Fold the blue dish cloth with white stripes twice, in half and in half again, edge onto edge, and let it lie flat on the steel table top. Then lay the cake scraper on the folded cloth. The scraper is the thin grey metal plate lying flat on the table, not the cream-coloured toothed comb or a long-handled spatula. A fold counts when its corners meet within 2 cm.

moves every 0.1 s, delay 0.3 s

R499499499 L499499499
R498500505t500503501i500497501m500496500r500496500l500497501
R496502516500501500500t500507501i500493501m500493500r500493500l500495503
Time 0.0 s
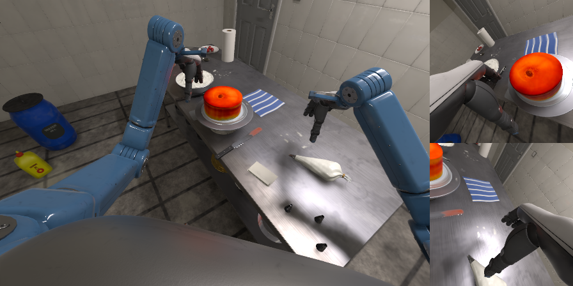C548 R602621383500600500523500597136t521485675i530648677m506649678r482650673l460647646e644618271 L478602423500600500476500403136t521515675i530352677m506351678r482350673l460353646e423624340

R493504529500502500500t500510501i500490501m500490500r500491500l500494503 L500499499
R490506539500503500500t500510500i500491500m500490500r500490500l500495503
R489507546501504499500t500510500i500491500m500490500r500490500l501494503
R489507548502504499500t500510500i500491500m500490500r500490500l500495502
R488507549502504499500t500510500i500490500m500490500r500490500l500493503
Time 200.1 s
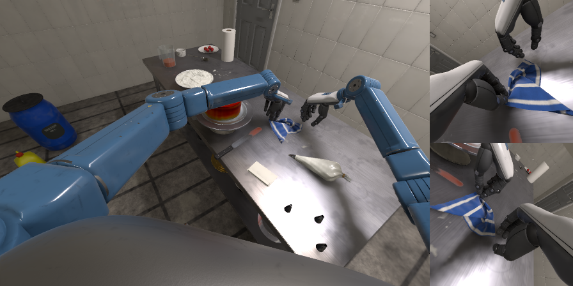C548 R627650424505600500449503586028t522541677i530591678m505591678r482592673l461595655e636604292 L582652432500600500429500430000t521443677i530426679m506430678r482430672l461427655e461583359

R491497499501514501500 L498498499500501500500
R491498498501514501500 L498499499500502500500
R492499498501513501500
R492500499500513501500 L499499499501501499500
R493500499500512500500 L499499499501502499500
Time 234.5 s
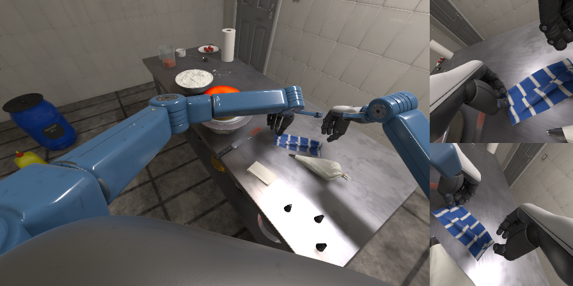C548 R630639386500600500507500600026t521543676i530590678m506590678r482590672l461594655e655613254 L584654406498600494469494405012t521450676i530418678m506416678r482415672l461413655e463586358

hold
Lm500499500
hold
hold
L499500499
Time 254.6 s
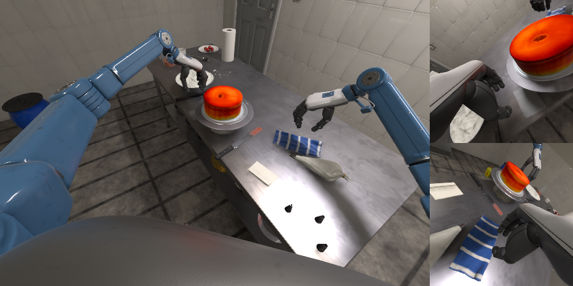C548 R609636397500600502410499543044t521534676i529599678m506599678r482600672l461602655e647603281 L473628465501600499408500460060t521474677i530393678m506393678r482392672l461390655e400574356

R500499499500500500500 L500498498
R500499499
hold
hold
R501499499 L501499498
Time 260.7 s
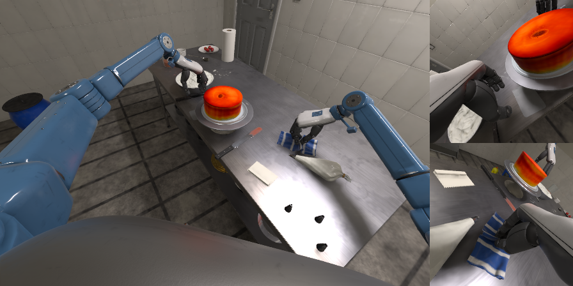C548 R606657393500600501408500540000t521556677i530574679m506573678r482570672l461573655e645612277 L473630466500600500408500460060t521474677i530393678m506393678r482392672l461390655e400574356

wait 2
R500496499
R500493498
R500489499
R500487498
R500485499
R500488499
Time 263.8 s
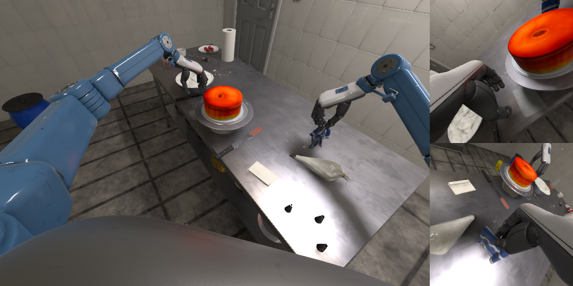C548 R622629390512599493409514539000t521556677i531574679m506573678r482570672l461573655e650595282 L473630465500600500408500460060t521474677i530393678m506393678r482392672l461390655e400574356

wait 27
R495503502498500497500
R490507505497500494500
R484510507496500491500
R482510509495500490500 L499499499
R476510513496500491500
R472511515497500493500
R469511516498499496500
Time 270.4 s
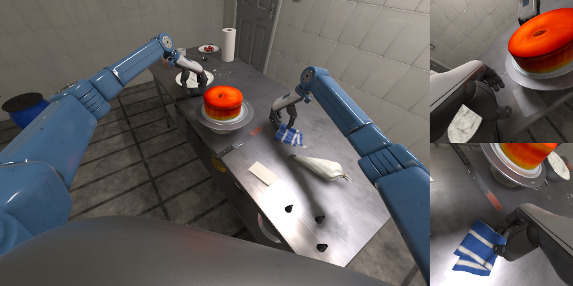C548 R593654419526595485416530546030t521540677i530592678m506592678r482593673l461595655e620596310 L473630465500600500408500460060t521474677i530393678m506393678r482392672l461390655e400574356

hold
R501500498502500501500
R501500498502500503500
R502500498502500504500
R502500499502500504500
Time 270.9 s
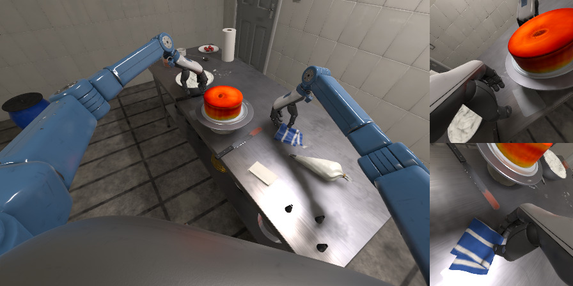C548 R594654420525596485417529547030t521540677i530592678m506592678r482593673l461595655e620596310 L473630465500600500408500460060t521474677i530393678m506393678r482392672l461390655e400574356

R502501498503500503500
R501501498503500503500
R501500498502500504500
R501500499502500504500
R501500499502500504500
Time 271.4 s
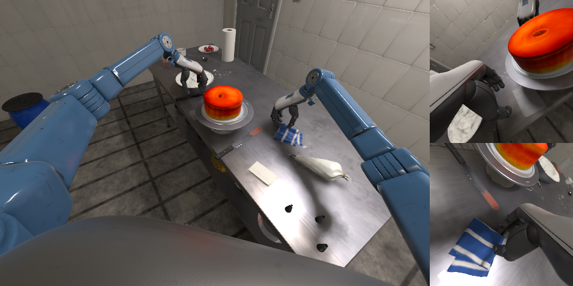C548 R594655420520597490415522548030t521540677i530592678m506592678r482593673l461595655e622598307 L473630465500600499408500460060t521474677i530393678m506393678r482392672l461390655e400574356

R501501498502500503500
R502501498502500503500
R501501498502500503500
hold
R501499498501500501500
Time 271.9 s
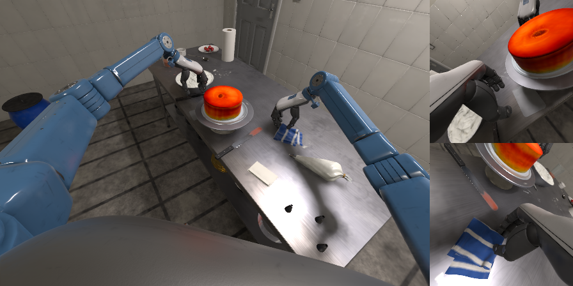C548 R594656421513599493414515549030t521540677i530592678m506592678r482593673l461595655e623601305 L473630465500600499408500460060t521474677i530393678m506393678r482392672l461390655e400574356

Ri500500501
hold
hold
Rt500502500i500498500m500498500r500499500l500498500
Rt500506500i500494500m500495500r500495500l500495500
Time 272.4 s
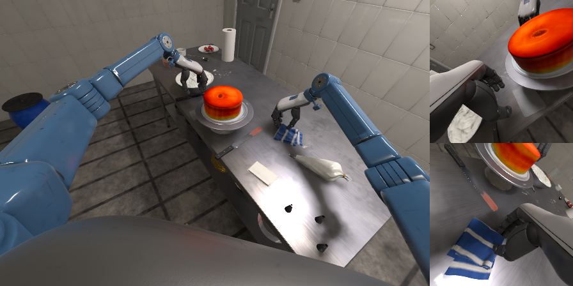C548 R594656421511599495414512549030t521540677i530592678m506592678r482593673l461595655e625602303 L473630465500600500408500460060t521474677i530393678m506393678r482392672l461390655e400574356

Ri500494500m500495500l500494500
Rt500505500i500493500m500495500r500495500l500494500
Rt500505500i500493500m500495500r500495500l500494500
Rt500505500i500493500m500495500r500495500l500494500
R500499499t500505500i500493500m500495500r500495500l500494500
Rt500505500i500493500m500495500r500495500l500494500
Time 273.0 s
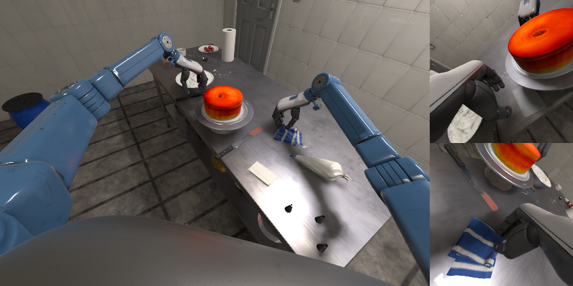C548 R594656421511599495414512549017t522547677i530584679m506586678r482587673l461588655e624602303 L473630465500600500408500460060t521474677i530393678m506393678r482392672l461390655e400574356

Rt500505500i500492499m500494500r500495500l500494500
Rt500506500i500493499m500494500r500495500l500494500
Rt500506500m500494500r500495500l500494500
Rt500508499m500494500r500495500
Rt500510497i499494498m500498499r500494500
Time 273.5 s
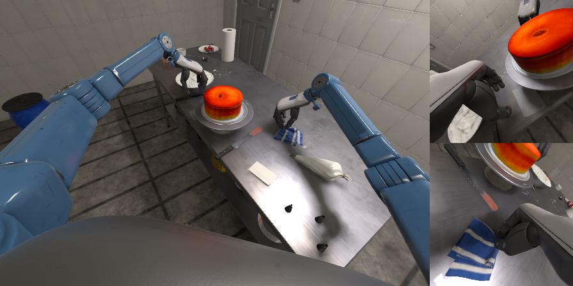C548 R594656421511599495414512549001t522553677i530574679m506577678r482578673l460578655e624602304 L473630465500600500408500460060t521474677i530393678m506393678r482392672l461390655e400574356

Rt501520493i498489496m500496497
Rt503529489i498484494m501494496
Rt503532488i498483493m501494497
hold
hold
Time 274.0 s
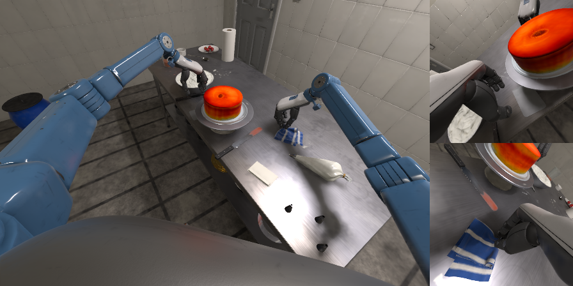C548 R594656421511599495414512549000t521554678i530573679m506571677r482570673l460573655e624602304 L473630465500600500408500460060t521474677i530393678m506393678r482392672l461390655e400574356

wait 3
R501488496501499502500
R501478494501497504500
R501470492502495505500
R499467492503494505500
R496466492505494504500e507493499
R492468492507494503500e507496497
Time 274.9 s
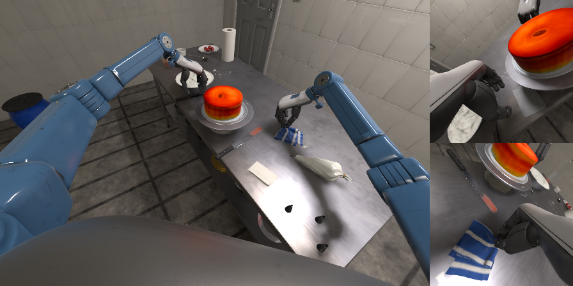C548 R594652420509600496413509548000t521554678i530572678m506570677r482570673l460573655e626602303 L473630465500600499408500460060t521474677i530393678m506393678r482392672l461390655e400574356

R488472493508493501500e505498496
R487475493509493499500
R485479494510494498500
R484481494511494498500
R485483495511494498500
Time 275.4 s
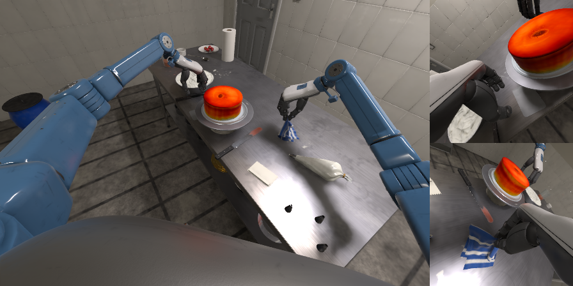C548 R591636417503600508407500538000t521554678i530572678m506570677r482570673l460573655e632601299 L473630465500600499408500460060t521474677i530393678m506393678r482392672l461390655e400574356

R485483495510495498500
R484482495510495498500
R484483494511494497500
R485483494511494497500
R486483494510494497500
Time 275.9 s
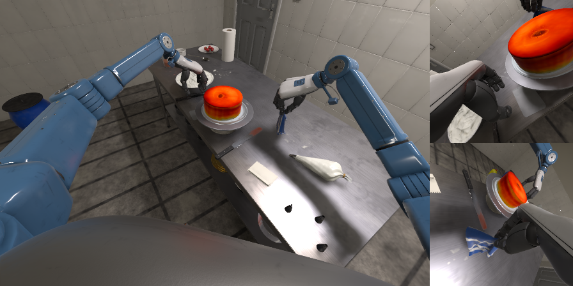C548 R583626416506596528404498527000t521554678i530572678m506570677r482570673l460573655e635603294 L473630465500600499408500460060t521474677i530393678m506393678r482392672l461390655e400574356

R488484496509495498500
R490489496507496499500
R494494497504498499500
hold
hold
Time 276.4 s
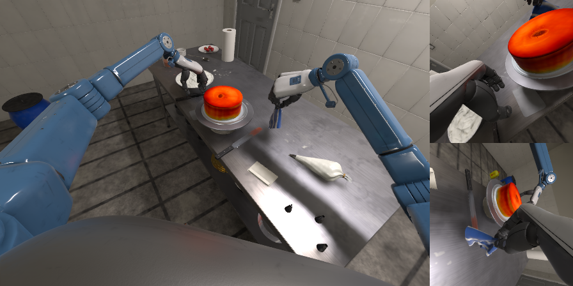C548 R575618415508588546402500517000t521554678i530572678m506570677r482570673l460573655e637604292 L473630465500600499408500460060t521474677i530393678m506393678r482392672l461390655e400574356

hold
R501499498500500501500
hold
hold
R500498499
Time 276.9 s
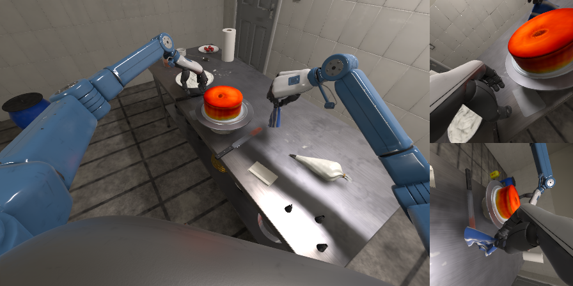C548 R573616414508587549401501516000t521554678i530572678m506570677r482570673l460573655e637605291 L473630465500600499408500460060t521474677i530393678m506393678r482392672l461390655e400574356

hold
hold
hold
hold
hold
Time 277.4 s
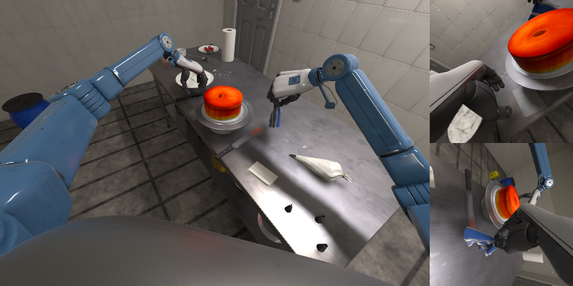C548 R573616414508587549401500516000t521554678i530572678m506570677r482570673l460573655e637605291 L473630465500600500408500460060t521474677i530393678m506393678r482392672l461390655e400574356

hold
hold
R507506498500500504500
R515514497501500508500
R524521496501500511500
R530522496501500512500
